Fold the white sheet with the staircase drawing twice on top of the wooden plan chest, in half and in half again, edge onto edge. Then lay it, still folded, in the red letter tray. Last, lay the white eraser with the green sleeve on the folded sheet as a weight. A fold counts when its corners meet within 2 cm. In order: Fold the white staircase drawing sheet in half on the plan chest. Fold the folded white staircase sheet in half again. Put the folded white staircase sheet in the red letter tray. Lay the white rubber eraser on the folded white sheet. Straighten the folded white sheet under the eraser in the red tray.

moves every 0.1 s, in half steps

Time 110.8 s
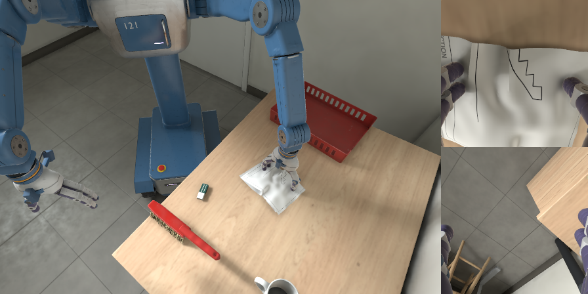C552 R398647320500600498599500513126t500425646i512574647m488574647e388551398 L551693367500600500567500426104t500561646i512440647m488439646e534570418

Lt500486501i500511501m500513502
Lt500487501i500511501
Lt500489500i500510501m500512501
Lt500491500i500508501m500511501
Lt500492499i500508500m500511500
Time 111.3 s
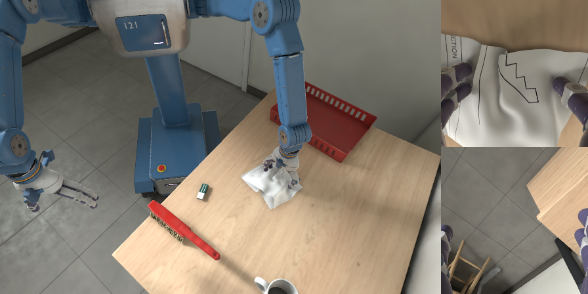C552 R397647320500600498599500513126t500425646i512574647m488574647e388551398 L551693367499600500567501426084t500549646i512449648m488446647e534570418

Lt500492499i500508499m500511500
Lt500491499i500509499m500512500
Lt500491499i500509499m500513500
Lt500491500i500508500m500513500
Lt500495500i500505500m500510500
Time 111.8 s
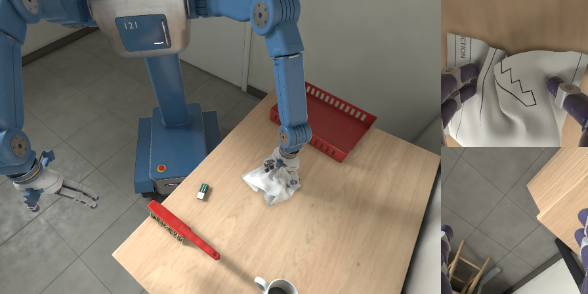C552 R398647320500600498599500513126t500425646i512574647m488574647e388551398 L551693367499600500567501426071t500542645i512456646m488452646e534570418

Lt500495500i500506500m500511500
Lt500497500i500504500m500509500
Lt500494499i500506500m500511500
Lt500488498i500510499m500515499
Lt500487498i500511499m500516499
Lt500487498i500511499m500516499
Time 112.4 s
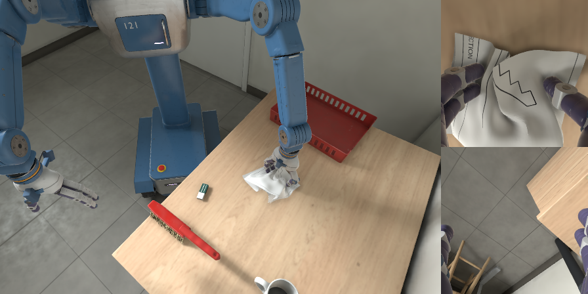C552 R398647320500600498599500513126t500425646i512574647m488574647e388551398 L551693367499600500567501426061t500538645i512462646m488457646e534570418

Lt500487498i500510499m500516499
Lt500487498i500510499m500515499
Lt500488498i500509499m500515499
Lt500489498i500509499m500515499
Lt500489499i500508499m500514499
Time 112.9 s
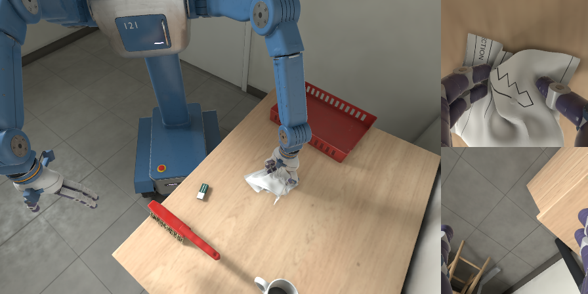C552 R398647320500600498599500513126t500425646i512574647m488574647e388551398 L551693367499600500567500426046t500530644i512470646m488465646e534570418

Li500507499m500513499
Lt500493499i500505499m500511499
Lt500496500i500503500m500508500
Lt500497500i500501500m500506500
Lt500498500m500505500
L500498504500500500500t500498500
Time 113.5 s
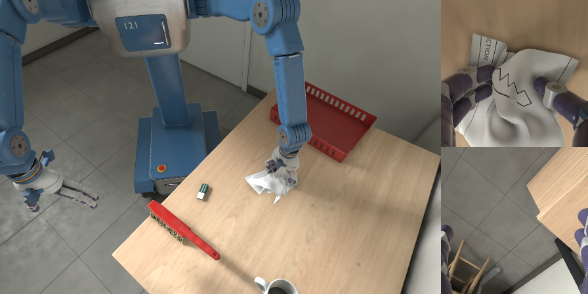C552 R398647320500600498599500513126t500425646i512574647m488574647e388551398 L551693367499600499567500426040t500528645i512474646m488469646e534570418

hold
Li500500501
hold
L500496506
L500496506500500500500i500501500
hold
